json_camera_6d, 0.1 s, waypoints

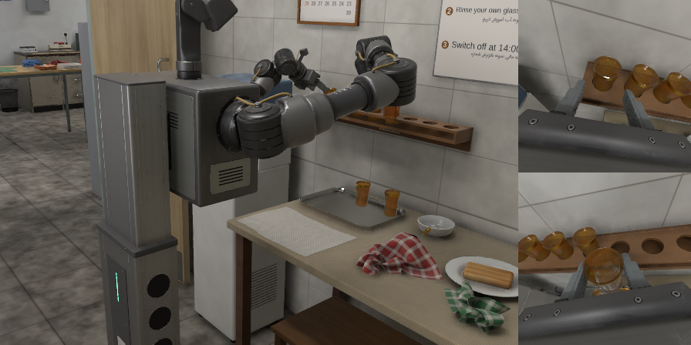R 440 -244 1679, 54 32 78, 76 22 -61, 52. L 230 -324 1962, 65 35 68, 63 25 -73, 62. Base. Camera 689, 2 -95 -31
{"right": {"position": [0.440, -0.244, 1.679], "rotation": [0.366, -0.922, 0.123, 0.759, 0.219, -0.613], "gripper": 0.052}, "left": {"position": [0.230, -0.324, 1.962], "rotation": [0.425, -0.903, 0.058, 0.631, 0.249, -0.735], "gripper": 0.062}, "base": [0.000, 0.000, 0.000]}

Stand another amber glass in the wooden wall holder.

{"right": {"position": [0.493, -0.256, 1.701], "rotation": [0.345, -0.929, 0.136, 0.778, 0.202, -0.595], "gripper": 0.050}, "left": {"position": [0.230, -0.324, 1.963], "rotation": [0.426, -0.903, 0.063, 0.632, 0.247, -0.735], "gripper": 0.062}, "base": [0.000, 0.000, 0.001]}
